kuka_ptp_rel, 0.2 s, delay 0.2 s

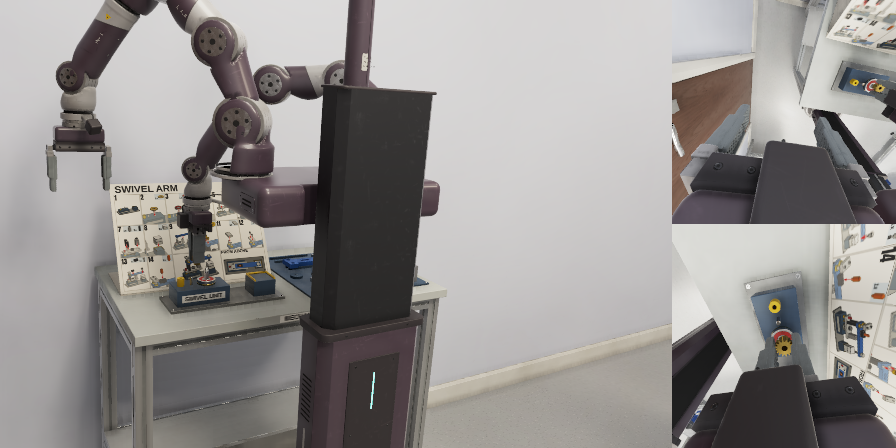R joints -58 53 31 63 -1 33 -31, 306 205 116, 0 -1 -100, 100 -1 0, 22. L joints 54 19 13 113 -1 35 -53, 268 475 312, 0 1 -100, 0 -100 -1, 94. Torso joints 855. Base. Camera -1060 650 551, 83 -52 -23, -51 -86 7

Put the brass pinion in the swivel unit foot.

R: PTP_REL {A1 -0.03, A2 1.00, A3 -0.09, A4 -0.67, A5 -0.03, A6 -0.24, A7 0.06}
R: GRIP(17.7)
L: PTP_REL {A1 0.08, A2 0.00, A3 0.01, A4 0.00, A5 0.04, A6 -0.01, A7 -0.11}
